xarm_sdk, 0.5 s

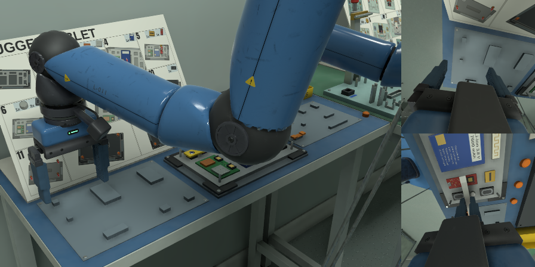R 411 -107 52, -1 -1 -100, 100 0 -1, 11. L 457 349 67, 0 0 -100, -1 -100 0, 94. Base. Camera -173 591 487, 69 -57 -45, -64 -77 0
right.set_servo_cartesian([411.3, -106.7, 52.2, -179.6, 0.6, 89.8])
right.set_gripper_position(97)
left.set_servo_cartesian([456.9, 348.8, 67.0, -179.8, 0.0, -0.3])
left.set_gripper_position(850)
base.move(0.0, 0.0, 0.0)

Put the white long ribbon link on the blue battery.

right.set_servo_cartesian([424.9, -11.6, 46.1, -179.6, 0.2, 89.8])
right.set_gripper_position(4)
left.set_servo_cartesian([456.8, 349.0, 67.1, -179.9, 0.1, -0.3])
